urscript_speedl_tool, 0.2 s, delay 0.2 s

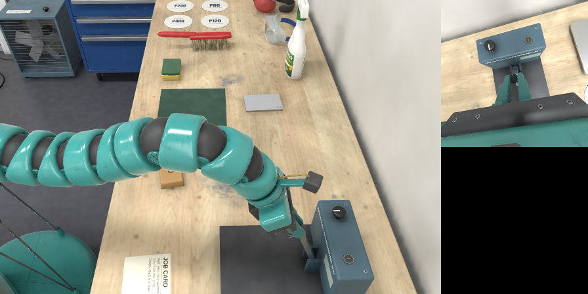R 145 619 399, 52 85 1, 2 0 -100, 14. Camera 796, 0 71 70, 100 0 0

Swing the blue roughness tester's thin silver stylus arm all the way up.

speedl(in_tool([0.000, 0.001, 0.000, 0.00, 0.00, 0.00]), a=5)
rq_move(176)
